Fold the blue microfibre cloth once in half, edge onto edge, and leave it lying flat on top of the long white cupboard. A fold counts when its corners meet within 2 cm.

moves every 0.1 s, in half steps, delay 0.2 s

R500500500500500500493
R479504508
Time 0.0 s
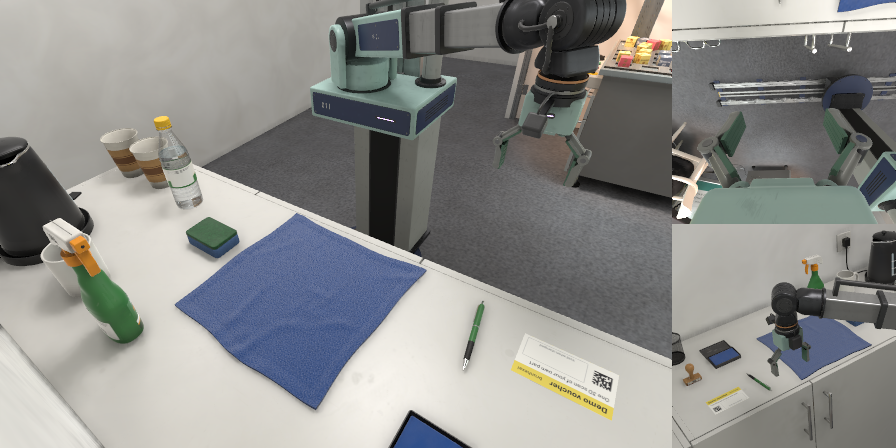C539 R575584384500600500418500558096e566533407

R444508519500500500484
R405512532
R379516542500500500491
R366522548
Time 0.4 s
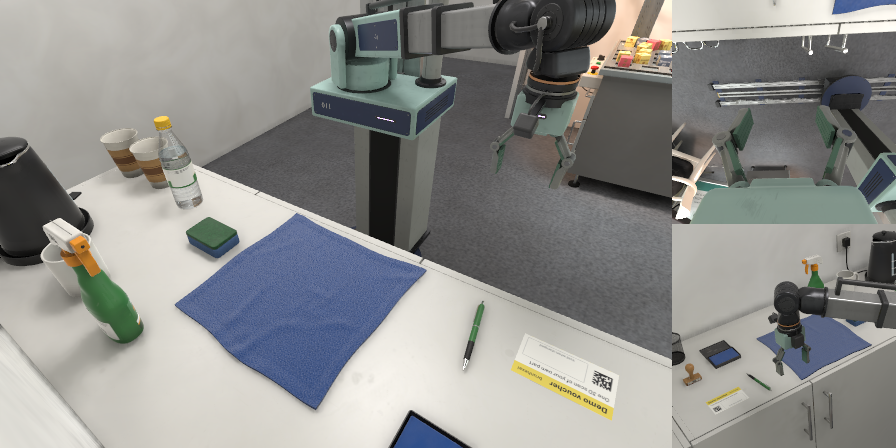C539 R566586387500600500419500558077e560534409

R360524549500502500490
R357528548
R357528548500502500490
R358532550
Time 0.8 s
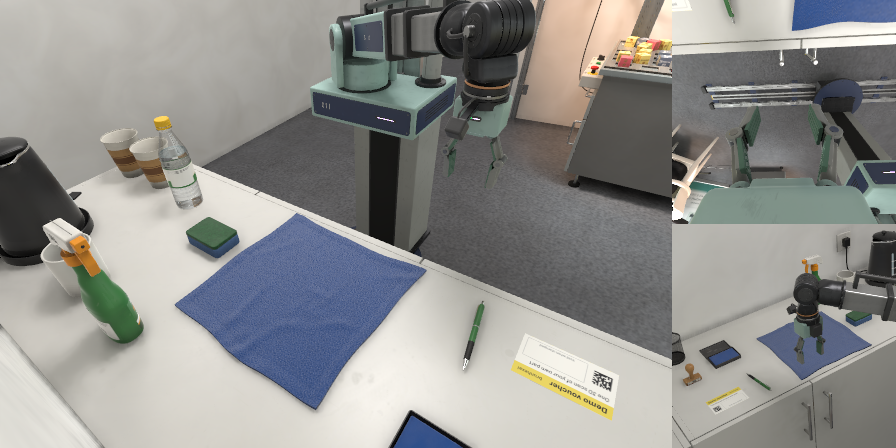C539 R547589393501600500419501558062e541537417

R358532550501500502491
R360536549
R360536549
R361540548499502503500
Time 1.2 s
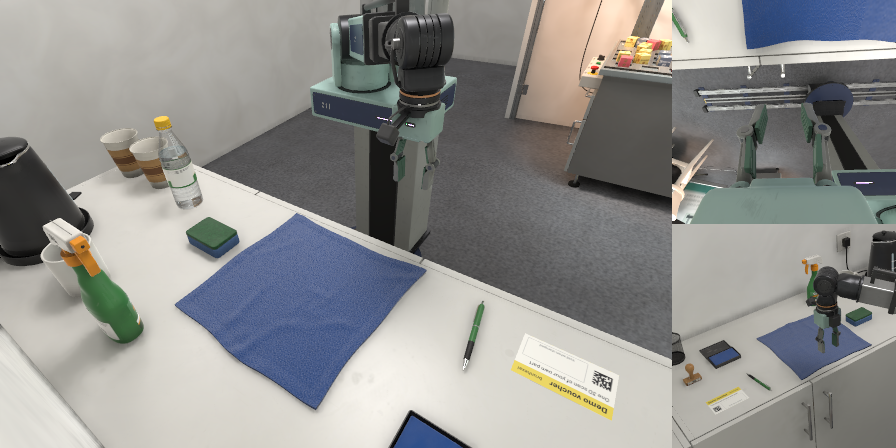C539 R521595402501600500419500559044e522542425

R361542548
R361546548
R363548547
R365554546
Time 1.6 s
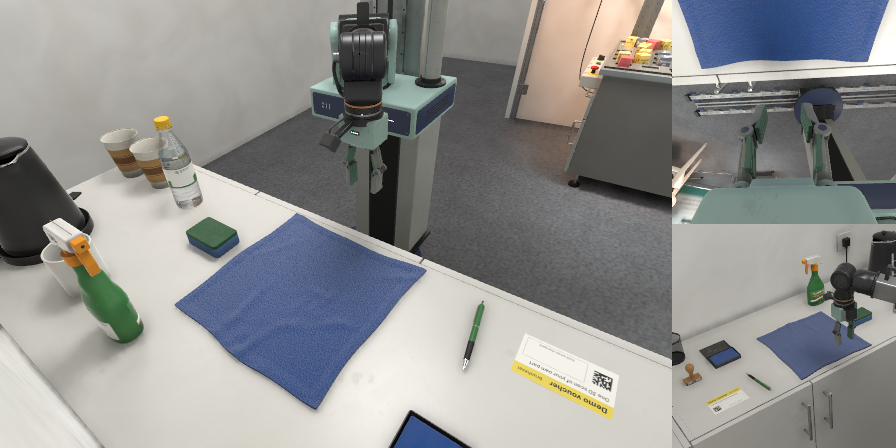C539 R500602410500600500419500559044e504548433

R367558545
R376562542
R392562537
R421550527
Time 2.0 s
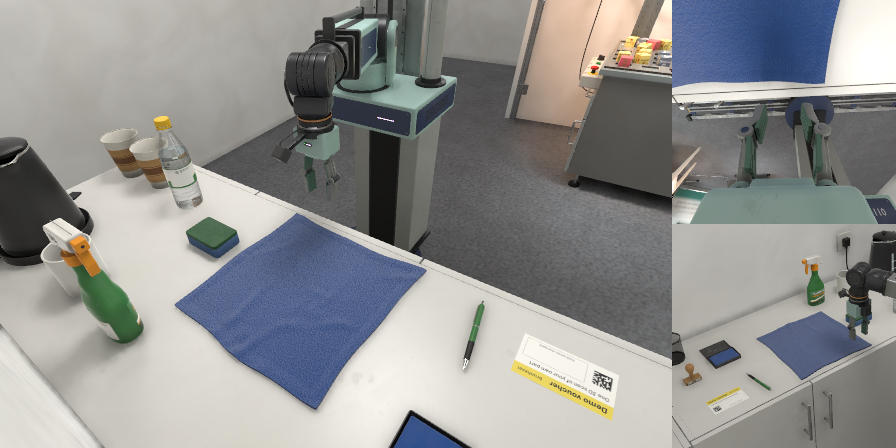C539 R481610416500600500420500559044e488555440

R452532516500502500500
R477516509
R492506502
hold
